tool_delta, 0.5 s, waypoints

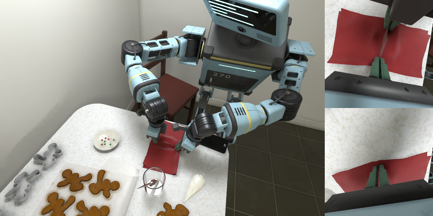R -5 708 504, 0 100 0, 30 0 95, 6. L 95 705 463, -39 91 13, 31 0 95, 3. Camera 722, 2 70 71, 100 -4 0

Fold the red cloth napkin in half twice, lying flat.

R502500497500499501534 L498500504500499500502
